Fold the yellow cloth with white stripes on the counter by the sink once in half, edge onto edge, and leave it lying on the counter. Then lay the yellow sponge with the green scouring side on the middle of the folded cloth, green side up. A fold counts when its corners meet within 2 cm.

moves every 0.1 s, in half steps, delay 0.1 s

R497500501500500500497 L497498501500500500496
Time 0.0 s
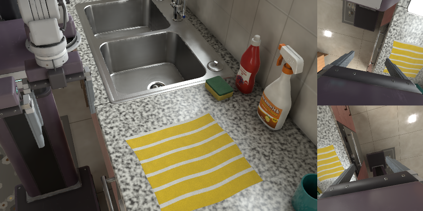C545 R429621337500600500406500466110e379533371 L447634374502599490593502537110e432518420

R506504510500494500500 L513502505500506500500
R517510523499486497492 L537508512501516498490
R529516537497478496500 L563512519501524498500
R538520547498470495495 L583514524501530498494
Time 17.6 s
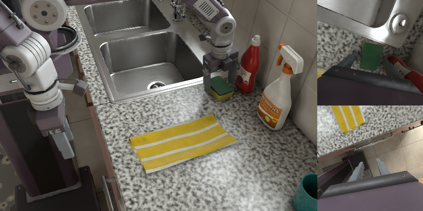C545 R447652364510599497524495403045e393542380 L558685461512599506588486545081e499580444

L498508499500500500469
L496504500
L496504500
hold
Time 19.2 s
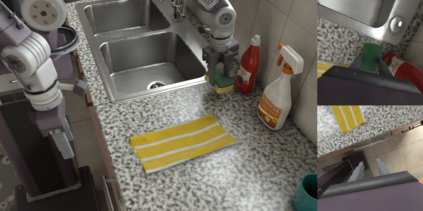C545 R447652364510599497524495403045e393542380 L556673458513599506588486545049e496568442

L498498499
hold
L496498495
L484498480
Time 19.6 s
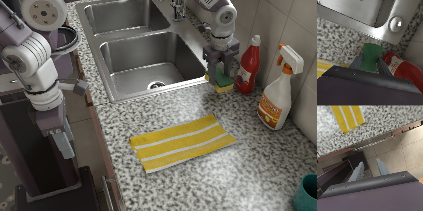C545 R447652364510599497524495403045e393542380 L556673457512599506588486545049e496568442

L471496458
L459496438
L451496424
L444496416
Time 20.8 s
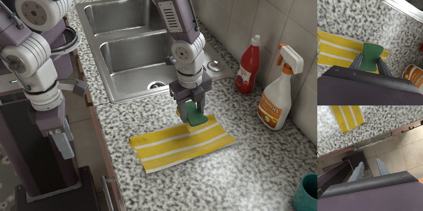C545 R447652364510599497524495403045e393542380 L527674409513599507588485545049e488551412

L473528462
L476534468
L478538474
L482536479
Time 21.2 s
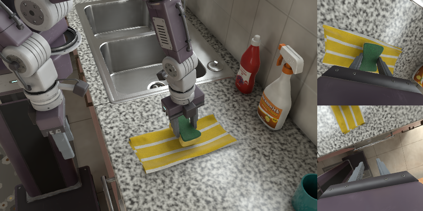C545 R447652364510599497524495403045e393542380 L522681402512599507588486545049e489556406

R497498501 L487528483
L492516491
hold
hold
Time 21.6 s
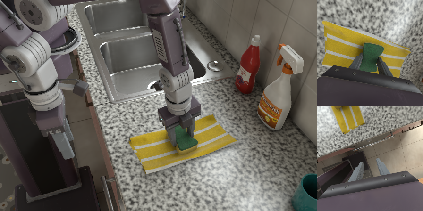C545 R447652364510599497524495403045e393542380 L521685399512599506588486545049e490559404

L496498503500500500538
hold
hold
L496494500
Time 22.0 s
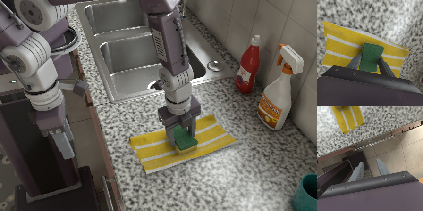C545 R447652364510599497524495403045e393542380 L521685399512599507588486545087e490559404

L496476500
L496454500
L495432502
L495412502
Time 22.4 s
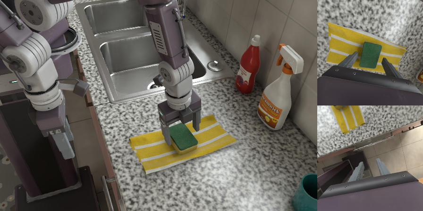C545 R447652364510599497524495403045e393542380 L521676399513599506588486545087e486551405

L497400501
L497398501
L497410501
L497428501
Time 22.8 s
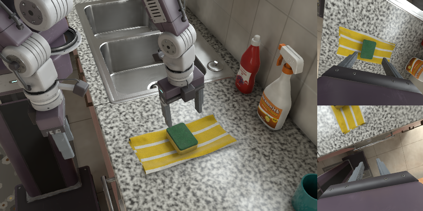C545 R447652364510599497524495403045e393542380 L520656399513599506588486545087e475537409

L499458502500500500500
hold
hold
hold
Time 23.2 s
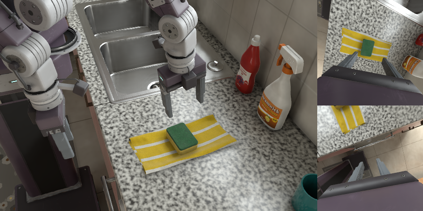C545 R447652364510599497524495403045e393542380 L520650399513599506588486545087e473535411

hold
hold
hold
hold
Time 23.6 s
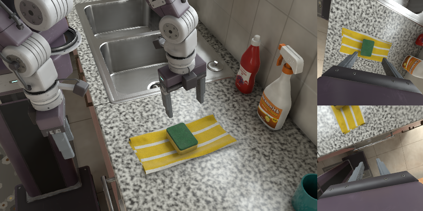C545 R447652364510599497524495403045e393542380 L520651399513599506588486545087e473535411

hold
hold
hold
hold
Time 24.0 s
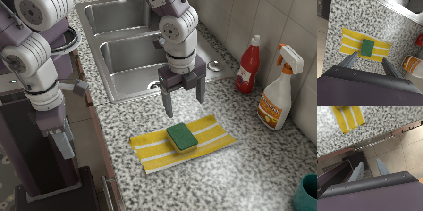C545 R447652364510599497524495403045e393542380 L521651399513599506588486545087e473535411

hold
hold
hold
hold
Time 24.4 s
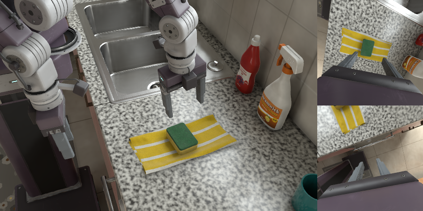C545 R447652364510599497524495403045e393542380 L521651399513599506588486545087e473535411

done
